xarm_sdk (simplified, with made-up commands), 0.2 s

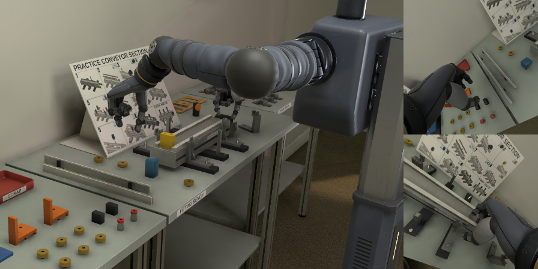R 468 -121 111, 1 1 -100, 99 14 1, 22, tips 15 21 124, 15 73 126, 6 43 74, -10 40 66, -21 40 59. L 389 430 221, 0 0 -100, -99 -11 0, 22, tips 15 -21 124, 15 -72 125, 6 -44 74, -10 -40 66, -22 -39 60. Base. Camera -524 1428 684, 54 -77 -33, -80 -59 7
right.set_servo_cartesian([467.5, -120.8, 111.0, 179.5, -0.5, 98.1])
right.set_gripper_position(196)
right.move_thumb(15.0, 20.9, 124.3)
right.move_index(15.3, 72.8, 125.6)
right.move_middle(6.3, 43.3, 74.2)
right.move_ring(-9.8, 40.4, 65.6)
right.move_little(-21.0, 39.5, 59.1)
left.set_servo_cartesian([389.1, 430.4, 220.5, 180.0, -0.1, -83.9])
left.set_gripper_position(195)
left.move_thumb(15.4, -21.0, 124.4)
left.move_index(15.3, -72.4, 125.3)
left.move_middle(6.4, -43.6, 73.7)
left.move_ring(-9.8, -40.3, 66.2)
left.move_little(-21.5, -39.2, 59.8)
base.move(0.0, 0.0, 0.0)

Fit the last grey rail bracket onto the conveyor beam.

right.set_servo_cartesian([468.0, -150.8, 132.9, 179.9, -0.2, 95.6])
right.set_gripper_position(195)
right.move_thumb(15.1, 21.1, 124.3)
right.move_index(15.2, 72.5, 125.6)
right.move_middle(6.3, 43.4, 74.4)
right.move_ring(-9.9, 40.1, 65.4)
right.move_little(-21.5, 39.5, 58.5)
left.set_servo_cartesian([388.9, 430.3, 220.6, 180.1, -0.2, -83.8])
left.set_gripper_position(192)
left.move_thumb(15.6, -21.1, 124.4)
left.move_index(15.3, -72.8, 125.2)
left.move_middle(6.4, -43.4, 73.4)
left.move_ring(-9.8, -40.4, 66.3)
left.move_little(-20.9, -39.2, 59.1)
base.move(-0.2, 0.0, 0.0)
